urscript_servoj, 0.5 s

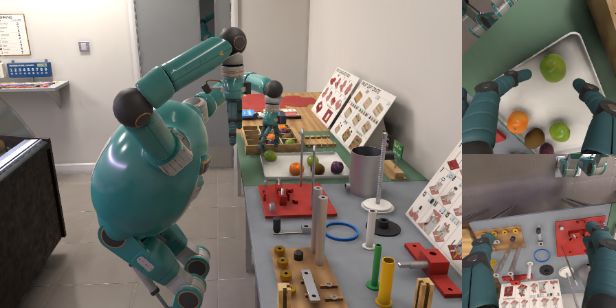R joints 70 135 1 109 144 -112 -55, 288 -351 307, 0 0 -100, 0 100 0, 126, tips 0 -75 146, 12 74 147, -12 74 147. L joints 122 89 -75 126 -67 87 124, 403 215 76, -6 -9 -99, 52 85 -11, 102, tips 0 59 145, 12 -18 146, -12 -103 128. Torso joints 336. Base. Camera 346 -1449 629, -6 94 -33, 100 5 -2
servoj([1.2179, 2.3534, 0.0127, 1.9025, 2.5055, -1.9625, -0.9622]) # right
rq_move(0) # right
set_thumb([0.000, -0.075, 0.146]) # right
set_index([0.012, 0.074, 0.147]) # right
set_middle([-0.012, 0.074, 0.147]) # right
servoj([2.1350, 1.5471, -1.3154, 2.2045, -1.1717, 1.5154, 2.1678]) # left
rq_move(48) # left
set_thumb([0.000, 0.059, 0.145]) # left
set_index([0.012, -0.018, 0.146]) # left
set_middle([-0.012, -0.103, 0.128]) # left
set_torso([0.336])
set_base([0.000, 0.000, 0.0000])

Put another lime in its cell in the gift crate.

servoj([1.2169, 2.3534, 0.0134, 1.9024, 2.5057, -1.9620, -0.9621]) # right
servoj([2.0990, 1.5482, -1.3273, 2.2210, -1.2104, 1.4832, 2.1702]) # left
set_index([0.012, -0.019, 0.147]) # left
set_base([0.000, 0.000, 0.0005])
